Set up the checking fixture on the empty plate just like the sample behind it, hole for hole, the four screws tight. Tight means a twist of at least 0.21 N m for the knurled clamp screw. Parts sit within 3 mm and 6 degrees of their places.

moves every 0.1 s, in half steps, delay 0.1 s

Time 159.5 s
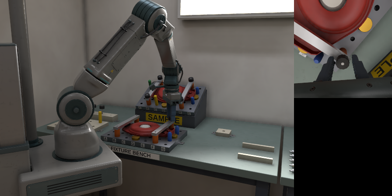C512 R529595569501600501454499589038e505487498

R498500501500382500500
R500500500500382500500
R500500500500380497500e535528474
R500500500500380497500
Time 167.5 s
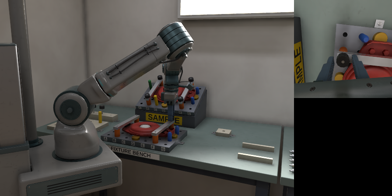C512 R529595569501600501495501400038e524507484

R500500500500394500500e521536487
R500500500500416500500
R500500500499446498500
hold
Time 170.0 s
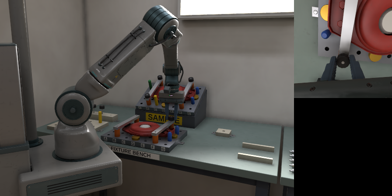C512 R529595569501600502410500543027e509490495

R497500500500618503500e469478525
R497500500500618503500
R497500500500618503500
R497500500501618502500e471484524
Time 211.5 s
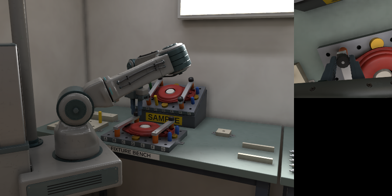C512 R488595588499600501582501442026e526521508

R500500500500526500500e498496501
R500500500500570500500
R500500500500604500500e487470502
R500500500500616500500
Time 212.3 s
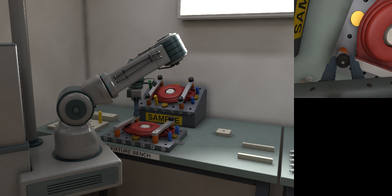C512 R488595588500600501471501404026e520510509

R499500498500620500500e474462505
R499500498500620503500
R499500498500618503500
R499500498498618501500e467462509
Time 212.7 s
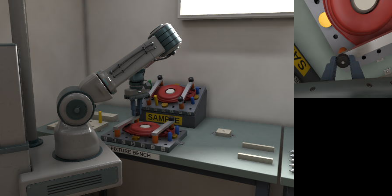C512 R488595588499600501410500457026e514501510

R499500498498618501500
R499500498498618501500e464464509
R499500498498618501500
R499500498498620501500e461466511
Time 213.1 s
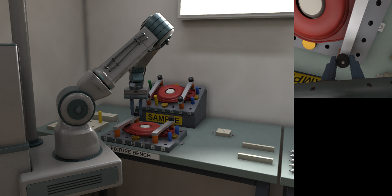C512 R488595588500600501404500529026e506494512

R499500498498620501500
R499500498500618500500e461470511
R499500498500618500500
R499500498500618503500
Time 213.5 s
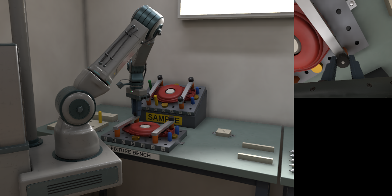C512 R488595588500600501457499590026e498487514

R499500498500618503500e458476511
R499500498498618501500
R499500498498618501500e459482512
R499500498498618501500
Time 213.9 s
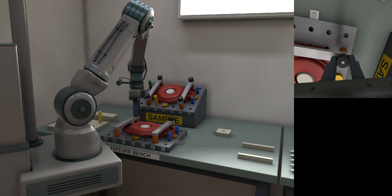C512 R488595588499600501538499592026e489483517

R499500498498606501500
R499500498498584501500e474490509
R499500498498554501500
R499500498498526501500
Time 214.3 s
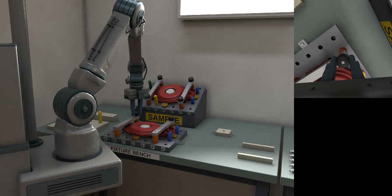C512 R488595588500600501589500545026e484480519

hold
hold
R499500498500498500511
hold
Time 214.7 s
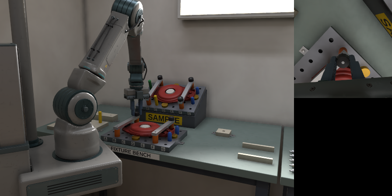C512 R488595588500600501591500542031e483480519

hold
hold
R500500500500492500500
R500500500500454500500
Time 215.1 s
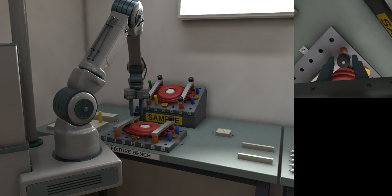C512 R488595588500600501590500543037e483480519

R500500500500412500500e533512491
R500500500500388500500
R502500499500382500500e544518485
R500500500502380499500
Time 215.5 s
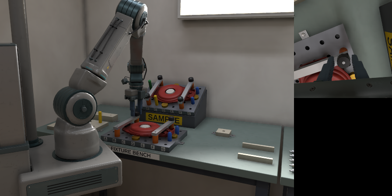C512 R488595588499600501540500592037e490483517

R500500500502382499500e544524485
R500500500499382498500
R500500500499382498500e546530489
R500498500500382500500
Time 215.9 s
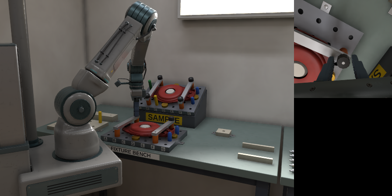C512 R488595588500600501468499595037e499488514

R500500500500382500500
R500500500500382500500e543534488
R498500501500382500500
R502500499502382499500e543540488
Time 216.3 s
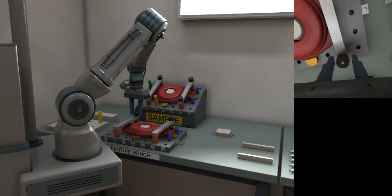C512 R488595588500600501408499540037e508495512

R500500500502380499500
R500500500500382500500
R500500500499382498500e534540495
R500500500500382497500
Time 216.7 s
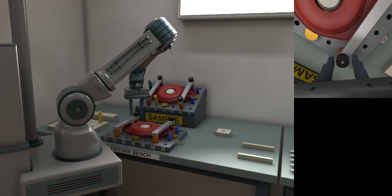C512 R488595588499600501409500459037e515503510

R500500500502382499500e531542495
R500500500500382500500
R500500500500382500500e528544497
R500500500500382497500
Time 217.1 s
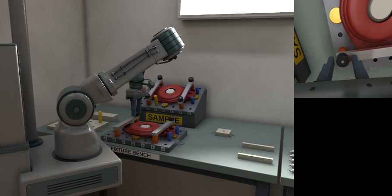C512 R488595588499600501480501402037e521511509

R500500500500382497500e522540499
R500500500499380498500
R500500500500384500500e519540499
R500500500500404500500
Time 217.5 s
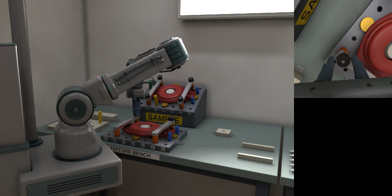C512 R488595588500600501550501414037e525519509

R500500500500430500500
R500500500500462500500
R500500500
hold
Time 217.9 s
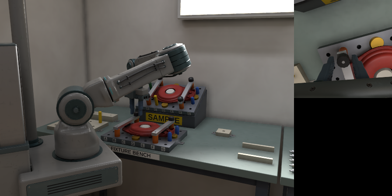C512 R488595588499600501582501442037e526521508

R500500500500500500463
hold
hold
hold
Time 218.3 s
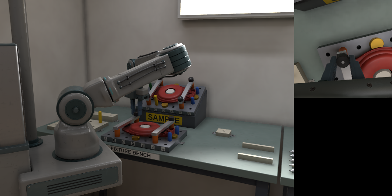C512 R488595588499600501582501442026e526521509

R500500500500508500500
R500500500500546500500e496490501
R500500500500590500500
R500500500500614500500e486468501
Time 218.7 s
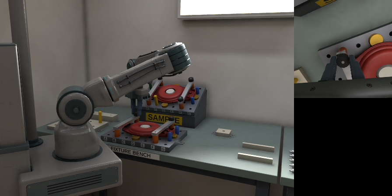C512 R488595588500600501560501420026e525519509

R500500500500618500500
R500500500501618502500e483466500
R500500500501618502500
R500500500501618502500e478464501
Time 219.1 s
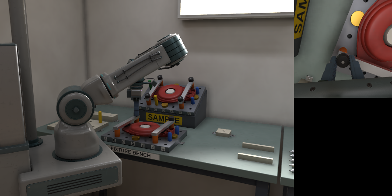C512 R488595588500600501472501404026e521511509

R500500500500616500500
R499500498500618500500e474462505
R499500498498618501500
R499500498500618503500
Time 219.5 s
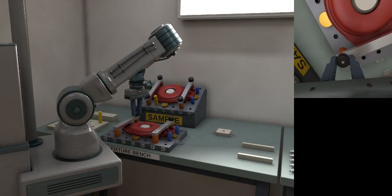C512 R488595588500600501415500447026e516503510

R499500498500618503500e466462508
R499500498498618501500
R499500498498618501500e464466509
R499500498498618501500
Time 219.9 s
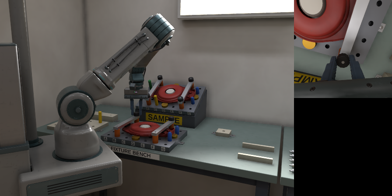C512 R488595588500600501404500527026e508495511

R499500498498618501500e463468510
R499500498498616501500
R499500498498616501500
R499500498500618500500e458472511
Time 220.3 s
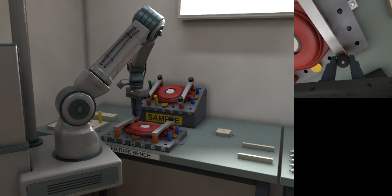C512 R488595588500600501464499593026e500488514

R499500498500618500500
R499500498500618500500
R499500498498618501500e459478512
R499500498500618503500
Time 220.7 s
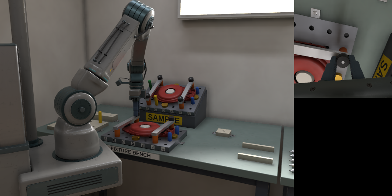C512 R488595588500600501544500590027e491484517

R499500498500620500500
R500500497500620500500e459482512
R497500500498610501500
R499500496498572501500
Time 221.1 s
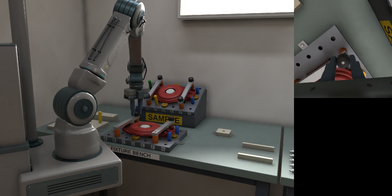C512 R488595589499600501592500538028e484480519

R498500497500530500500
hold
hold
R497500500500500500511
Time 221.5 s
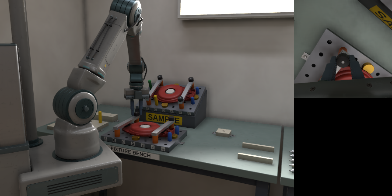C512 R488595588500600501597500526026e482480520

hold
hold
hold
R502498499
R500492500e491496502
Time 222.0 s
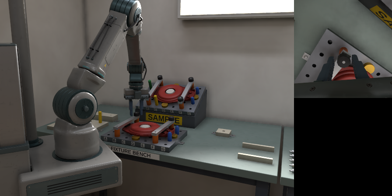C512 R488595588500600501597500525037e482480520

R500486500e484492499
R500476500e478488497
R498468501498496501500
R482466513500478500500
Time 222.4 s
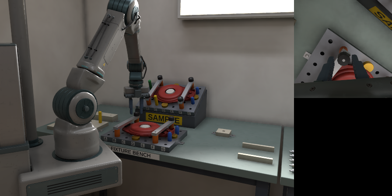C512 R488592588500600501597500526037e478477519

R466472528500458500504
R443480544500434500500
R428486558500416500500
R417492566500406500500
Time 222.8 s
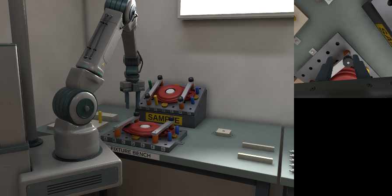C512 R480586595499600501582500557041e477479522

R415494567500404500500e507536550
R415496567500404500500e506540552
R417498566500406500500e501544556
R417500566500406500500e495548561
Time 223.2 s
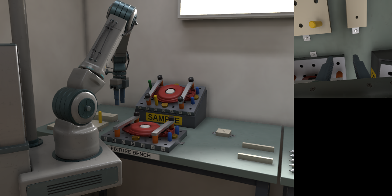C512 R463585609499600500528500596041e478487533

R415502567502404499500e491552561
R415502567503404500500
R415504567501406502500
R418508565500406500500
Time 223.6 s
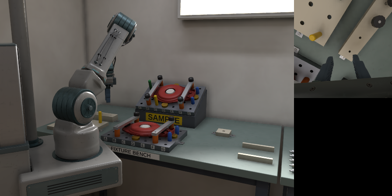C512 R445585622499600500462499592041e475498546

R420512563502410499500
R432518552502422499500
R446524542502438499500e472556543
R471526524500460500500e486540528
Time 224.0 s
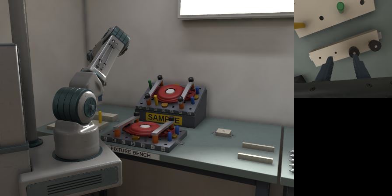C512 R429589635500600500414500551041e467510557

R487522512501480502500e495522514
R497512502
R499504498500498500500
hold
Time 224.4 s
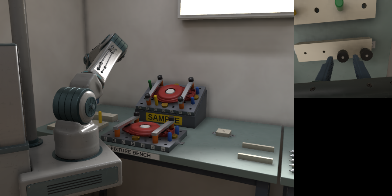C512 R427592637500600500410500543041e466513559

hold
R500512500
R500524500
R500528500
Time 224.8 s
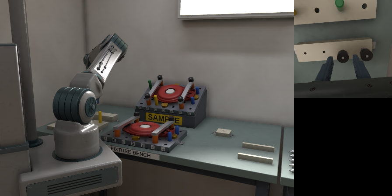C512 R427594637500600500410500543041e466514560

R502520499
R500510500
R500504500503500500460
R500502500503500500460
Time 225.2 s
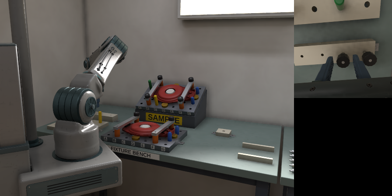C512 R427597637500600500410500543041e467515560

R502500499500500500470
hold
R500498500
R500492500
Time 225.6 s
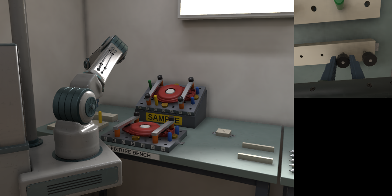C512 R427597637500600500410500543027e467515560

R500482500
R500466500
R500454500
R500444500
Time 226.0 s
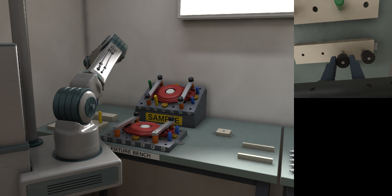C512 R427593637500600501410500543027e466512559

R504438495500498500500e503478488
R518436477500484500500
R536442454500466500500
R555454430500452500500
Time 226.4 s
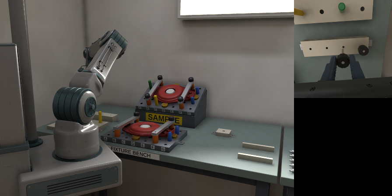C512 R430581634500600501407500536027e470505554

R566466414499444498500e576446427
R570478406499440498500e581454421
R572484405497440500500
R572490402498440501500
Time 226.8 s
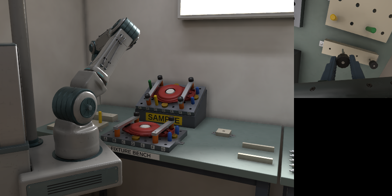C512 R444574614500600501400500492027e485495538

R573492404498440501500e570472409
R575494403497438500500e569480408
R573496404497438500500e566488407
R572498405499438498500e562492402
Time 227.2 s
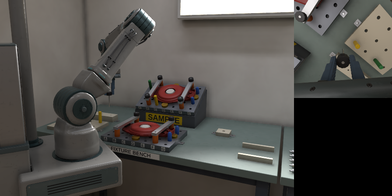C512 R459572595500600501413500451027e499490518

R573500404500440500500e560500399
R573500404498440501500e559508397
R573500404497440500500e558518396
R573500404497438500500
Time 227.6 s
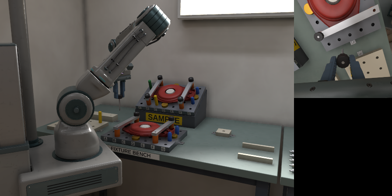C512 R474572575500600501441500419027e510491497

R572502405500438500500
R573502404500440500500
R573502404500440500500e542550385
R572504405497440500500e538560386
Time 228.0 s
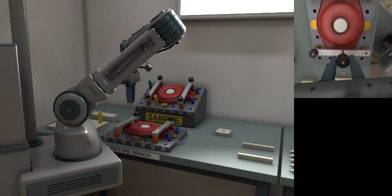C512 R487573558500600501476501403027e519499473

R573506407497438500500e529564387
R570508409499440498500e518564390
R567508412500444500500e509564394
R557512426498452501500e504560410
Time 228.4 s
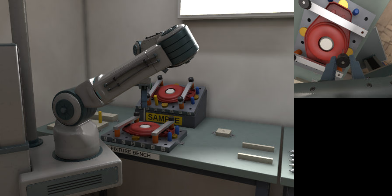C512 R503574537500600501523501403027e523512450

R546516441497462500500e500550433
R527518466499476498500
R511520485499488498500
R503514498
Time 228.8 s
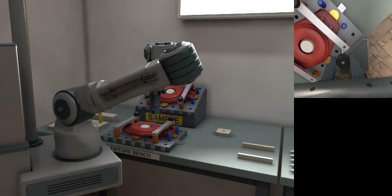C512 R509577528500600501540501409027e523520440

hold
hold
hold
R498504501
